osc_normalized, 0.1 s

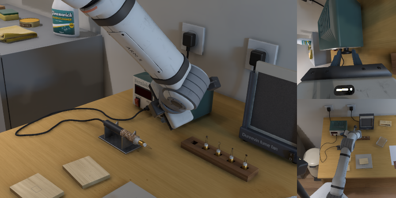R 588 502 41, -16 78 -60, 47 -48 -74, 33. Camera 556 -315 439, 0 91 -41, 100 1 3

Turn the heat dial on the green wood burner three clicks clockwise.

[0.000, 0.000, 0.000, 0.000, 0.000, 0.000, 0.14]
